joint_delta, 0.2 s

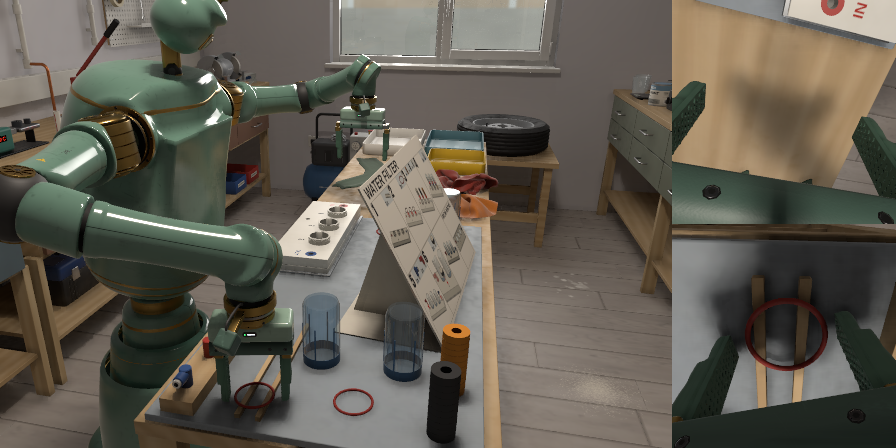R joints 110 80 -114 101 -118 90 70, 443 -470 30, 0 0 -100, -97 -25 0, 73. L joints 86 69 -58 116 146 -139 9, 437 350 173, 0 0 -100, -100 0 0, 110. Torso joints 254. Base. Camera 708 -1091 539, -22 91 -36, 97 23 0

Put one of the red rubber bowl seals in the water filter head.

R501502500502499502500477
